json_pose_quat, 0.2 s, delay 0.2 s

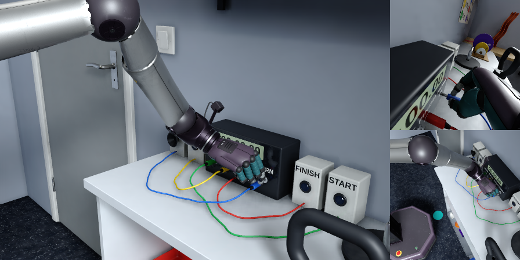R 699 -199 53, 45 -18 -87, 16 -95 28, 0, tips 14 37 123, 16 56 124, 6 45 63, -10 43 56, -22 42 51. Camera 72 -801 469, 56 76 -32, 81 -59 0
{"arm": {"position": [0.699, -0.199, 0.053], "rotation": [0.121, 0.961, 0.110, 0.221], "gripper": 0.000, "thumb": [0.014, 0.037, 0.123], "index": [0.016, 0.056, 0.124], "middle": [0.006, 0.045, 0.063], "ring": [-0.010, 0.043, 0.056], "little": [-0.022, 0.042, 0.051]}}

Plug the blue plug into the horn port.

{"arm": {"position": [0.709, -0.197, 0.052], "rotation": [0.117, 0.961, 0.113, 0.225], "thumb": [0.019, 0.041, 0.122], "index": [0.017, 0.053, 0.123], "middle": [0.006, 0.044, 0.068], "ring": [-0.010, 0.042, 0.060], "little": [-0.021, 0.041, 0.053]}}
